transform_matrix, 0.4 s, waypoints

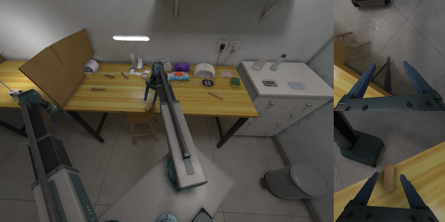R 528 -350 816, -12 49 -87, 97 24 0, 64. L 793 170 784, 0 0 -100, 0 100 0, 80. Camera 17 -50 1476, 44 -40 -80, -67 -74 0
right matrix: -0.213 0.970 -0.121 0.528 0.839 0.245 0.486 -0.350 0.501 0.001 -0.865 0.816; gripper: 0.064
left matrix: -1.000 -0.001 -0.001 0.793 -0.001 1.000 0.001 0.170 0.001 0.001 -1.000 0.784; gripper: 0.080

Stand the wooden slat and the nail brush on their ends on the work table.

right matrix: -0.213 0.970 -0.121 0.529 0.839 0.245 0.486 -0.350 0.501 0.002 -0.866 0.810
left matrix: -1.000 0.000 -0.001 0.793 0.000 1.000 0.001 0.170 0.001 0.001 -1.000 0.778
